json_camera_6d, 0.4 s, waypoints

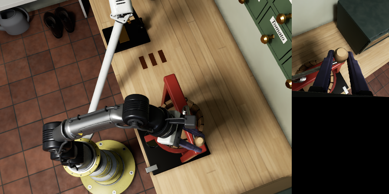R 142 122 726, 68 39 62, -25 92 -30, 27. Camera 1207, -1 -31 -95
{"arm": {"position": [0.142, 0.122, 0.726], "rotation": [0.688, -0.044, -0.725, -0.255, 0.920, -0.298], "gripper": 0.027}}

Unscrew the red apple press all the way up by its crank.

{"arm": {"position": [0.225, 0.081, 0.736], "rotation": [0.620, -0.129, -0.774, -0.180, 0.937, -0.300], "gripper": 0.021}}
